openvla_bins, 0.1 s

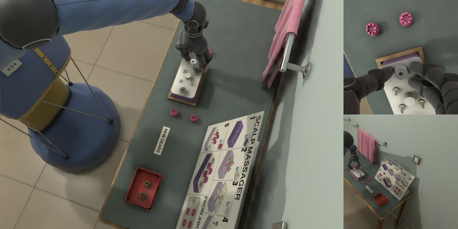R 80 -206 1186, 5 37 93, 78 56 -27, 28, tips 0 -26 177, 15 24 178, -15 25 178. Camera 1114, -5 -37 -93

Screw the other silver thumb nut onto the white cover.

128 128 128 128 128 128 36 128 132 128 128 124 128 128 123 128
